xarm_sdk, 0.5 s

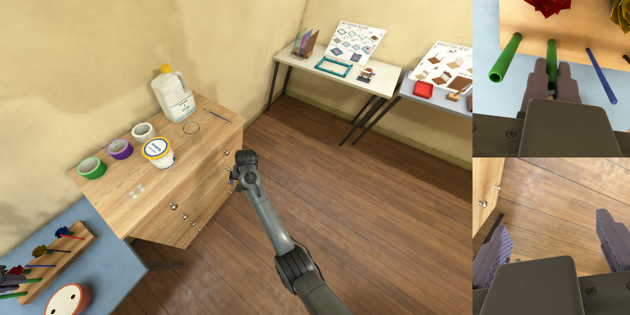R 545 0 905, 0 0 -100, 0 -100 0, 94. L 100 781 878, 0 0 -100, 88 -48 0, 12. Base. Camera 230 6 1594, 55 5 -83, 9 -100 0
right.set_servo_cartesian([545.2, 0.3, 904.5, -180.0, 0.0, 0.0])
right.set_gripper_position(850)
left.set_servo_cartesian([99.8, 780.7, 877.9, -179.9, -0.1, 61.4])
left.set_gripper_position(113)
base.move(0.0, 0.0, 0.0)

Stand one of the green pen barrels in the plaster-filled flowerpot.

right.set_servo_cartesian([545.3, 0.2, 904.3, -180.0, 0.0, 0.0])
left.set_servo_cartesian([99.9, 780.5, 908.9, -180.0, -0.2, 61.4])
left.set_gripper_position(4)
